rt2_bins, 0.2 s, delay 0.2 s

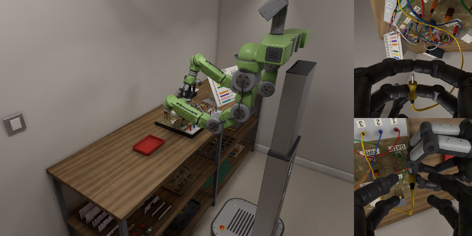R 565 -12 264, 15 31 -94, 9 94 33, 39, tips 18 -27 147, 18 28 147, -18 29 146, -18 -28 147. L 552 -1 212, 15 -89 -42, 90 30 -32, 0, tips 18 6 130, 18 -5 130, -18 -12 128, -18 11 129. Base. Camera -293 1296 921, 51 -72 -47, -82 -58 0

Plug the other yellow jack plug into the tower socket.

0 132 128 126 128 128 128 197 128 129 129 128 129 129 128 129 129 128 126 129 128 128 128 128 128 128 255 128 128 128 128 128 128 128 128 128 128 128 128 128 128 128
